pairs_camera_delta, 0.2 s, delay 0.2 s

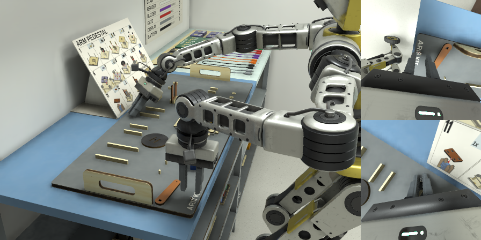R -165 -27 1319, -58 81 8, -45 -40 80, 10. L 25 157 894, -1 90 44, -95 -15 28, 25. Base. Camera 588, 1 -90 -44

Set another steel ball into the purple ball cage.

R: position x=+3 y=-8 z=-5 rotation rx=+0.4 ry=+0.0 rz=+0.0 grip=-10 | L: position x=+0 y=+0 z=+0 rotation rx=+0.0 ry=-0.1 rz=+0.0 | base forward=+0 left=+0 turn_left=+0.0
